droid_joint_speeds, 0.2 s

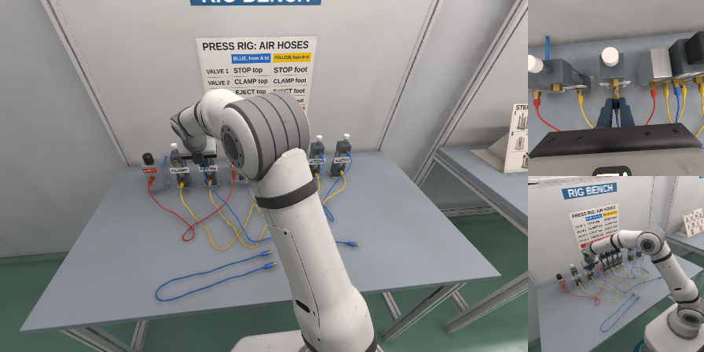R joints -30 30 85 -18 44 40, 661 290 959, 42 0 -91, 0 -100 0, 12. Torso joints 390. Base. Head -6 40. Camera 8 141 1431, 76 -8 -64, -10 -99 0

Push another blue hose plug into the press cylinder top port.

[0.00, 0.02, -0.03, 0.00, 0.01, -0.01, 1.00, 0.000, 0.000, 0.000, 0.00, 0.00, 0.00]
